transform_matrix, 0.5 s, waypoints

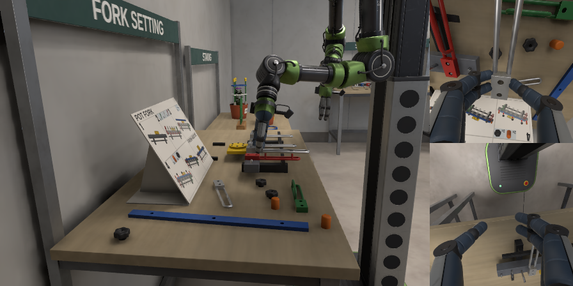R 119 -199 132, 10 10 -99, 0 100 10, 45, tips 0 -32 146, 12 30 147, -12 31 146. L 395 382 139, 16 -4 -99, 0 100 -4, 24, tips 0 20 143, 12 -21 146, -12 -21 146. Base. Camera 368 1350 396, 16 -96 -24, -99 -16 -4
right matrix: -0.995 -0.005 0.101 0.119 0.005 0.995 0.098 -0.199 -0.101 0.098 -0.990 0.132; gripper: 0.045; thumb: 0.000 -0.032 0.146; index: 0.012 0.030 0.147; middle: -0.012 0.031 0.146
left matrix: -0.987 -0.002 0.158 0.395 -0.009 0.999 -0.043 0.382 -0.158 -0.044 -0.986 0.139; gripper: 0.024; thumb: 0.000 0.020 0.143; index: 0.012 -0.021 0.146; middle: -0.012 -0.021 0.146
base: 0.000 0.000 0.000

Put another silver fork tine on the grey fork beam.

right gripper: 0.046; index: 0.012 0.031 0.147; middle: -0.012 0.030 0.146
left matrix: -0.988 0.007 0.157 0.410 -0.001 0.999 -0.053 0.180 -0.157 -0.052 -0.986 0.127; gripper: 0.009; thumb: 0.000 -0.001 0.135; index: 0.012 -0.002 0.139; middle: -0.012 -0.003 0.140
